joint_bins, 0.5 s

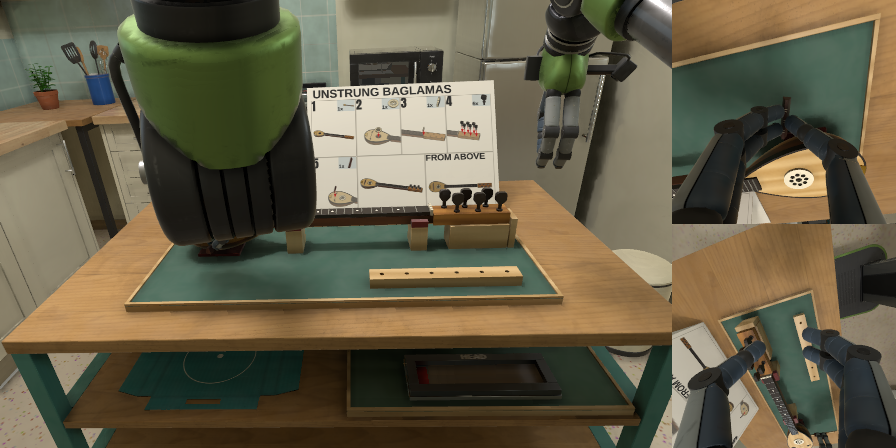R joints -18 4 113 -19 -81 -154, 520 -116 1097, 0 0 -100, -98 19 0, 40, tips 0 -29 146, 12 28 147, -12 28 147. L joints 16 8 86 -34 -73 -118, 520 405 966, 0 -1 -100, 28 96 -1, 0, tips 0 10 146, 12 -8 147, -12 -8 147. Torso joints 829. Base. Camera -102 162 1289, 90 6 -44, 4 -100 -5

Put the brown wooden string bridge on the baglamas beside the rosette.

128 128 128 128 128 128 82 128 128 128 128 128 128 128 128 128 131 150 114 126 108 138 0 128 128 128 128 128 128 128 128 128 128 128 128 128
